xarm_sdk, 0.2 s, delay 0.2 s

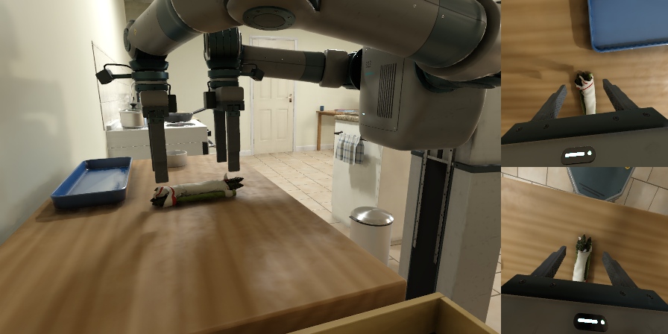R 523 67 81, 0 0 -100, -25 97 0, 90. L 670 109 76, 0 0 -100, 26 -97 0, 90. Base. Camera 539 742 235, -10 -96 -24, -99 11 -2
right.set_servo_cartesian([523.3, 67.2, 81.1, 179.8, -0.2, -165.6])
right.set_gripper_position(598)
left.set_servo_cartesian([670.0, 108.7, 75.9, 179.8, 0.1, 14.8])
left.set_gripper_position(601)
base.move(0.0, 0.0, 0.0)

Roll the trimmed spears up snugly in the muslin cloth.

right.set_servo_cartesian([519.9, 66.5, 64.8, 184.1, -0.7, -165.6])
right.set_gripper_position(345)
